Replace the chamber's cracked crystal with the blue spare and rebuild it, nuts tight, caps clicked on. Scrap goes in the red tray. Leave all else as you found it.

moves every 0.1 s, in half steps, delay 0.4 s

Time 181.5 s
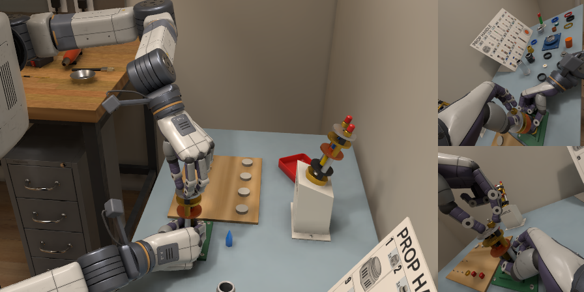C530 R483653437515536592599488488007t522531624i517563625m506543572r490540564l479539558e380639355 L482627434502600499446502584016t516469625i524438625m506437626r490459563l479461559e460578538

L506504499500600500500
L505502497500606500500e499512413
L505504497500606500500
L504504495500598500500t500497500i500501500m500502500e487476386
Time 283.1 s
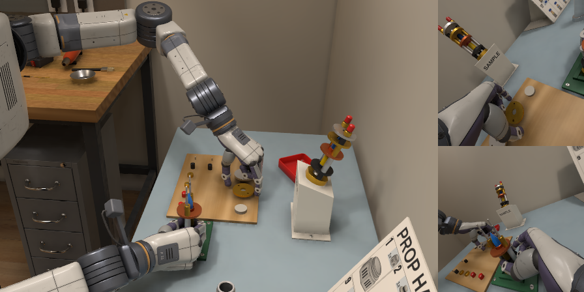C530 R483653437515536592599488488007t522531624i517563625m506543572r490540564l479539558e381638354 L511657477502600498415503552041t515492624i515415626m507457574r490460566l479461559e455587562

hold
L504504498t500495500
Lt500496500i500504500
Lt500497500i500504500
Lt500497500i500505500
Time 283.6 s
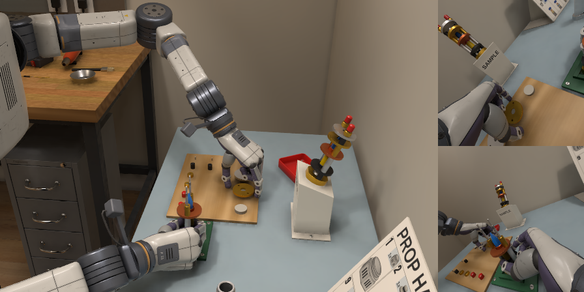C530 R483653437515536592599488488007t522531624i517563625m506543572r490540564l479539558e381638354 L512658477502600498415503552038t515490625i515416626m507457574r490460566l479461559e455587562

Lt500497500i500506500
Lt500496500i500506500
Lt500498499i500503499
Lt501493499i501507499m500500498r500500498l500500499
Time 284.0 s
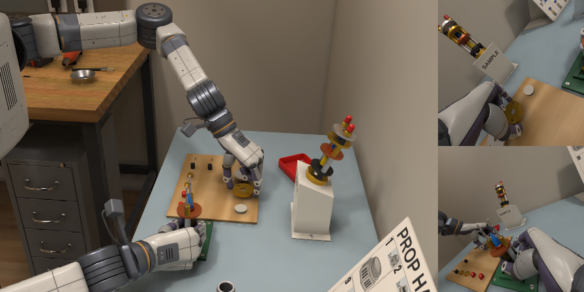C530 R483653437515536592599488488007t522531624i517563625m506543572r490540564l479539558e381638354 L512658477502600498415503552031t515485625i515421626m507457574r490460566l479461559e455587562

Lt501489499i501511498m500500497r500500497l501500497
Lt501488498m500500497
Lt501487498i501512498m500500497r500500497
Li502513498m500500497r500500497l501499498
Lm500500497l501499498
Lm500500497r500500497l500500498
